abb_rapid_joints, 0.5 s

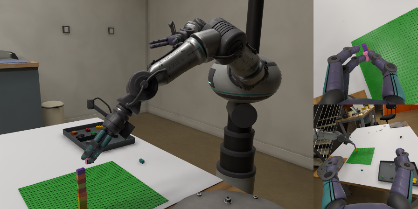R joints 137 38 71 130 27 21 19, 298 53 338, 47 87 -16, 86 -49 -12, 83, tips 0 -50 96, 8 49 97, -8 49 97. L joints 141 52 -12 68 -53 -18 90, 389 559 129, 53 42 -74, 30 -91 -30, 6, tips 0 9 98, 8 -14 97, -8 -4 96. Torso joints 215. Camera 204 1034 352, 11 -97 -23, -99 -12 1
T_ROB_R: MoveAbsJ [136.6,37.6,71.2,130.2,27.5,20.8,19.2], vmax, fine, tool0;
T_ROB_R: g_MoveTo 83.2;
T_ROB_R: Set_thumb [0.0,-49.8,96.1];
T_ROB_R: Set_index [7.6,49.0,96.9];
T_ROB_R: Set_middle [-7.6,49.0,96.9];
T_ROB_L: MoveAbsJ [140.8,52.5,-11.8,67.6,-53.4,-18.5,89.7], vmax, fine, tool0;
T_ROB_L: g_MoveTo 6.2;
T_ROB_L: Set_thumb [0.0,8.7,98.0];
T_ROB_L: Set_index [7.6,-14.2,96.8];
T_ROB_L: Set_middle [-7.6,-3.6,96.4];
Set_torso [214.6];

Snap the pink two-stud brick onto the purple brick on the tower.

T_ROB_L: MoveAbsJ [134.2,55.9,-2.8,59.7,-52.0,-20.4,82.8], vmax, fine, tool0;
T_ROB_L: g_MoveTo 0.0;
T_ROB_L: Set_thumb [0.0,1.5,95.4];
T_ROB_L: Set_index [7.6,-14.9,96.9];
T_ROB_L: Set_middle [-7.6,8.7,89.7];
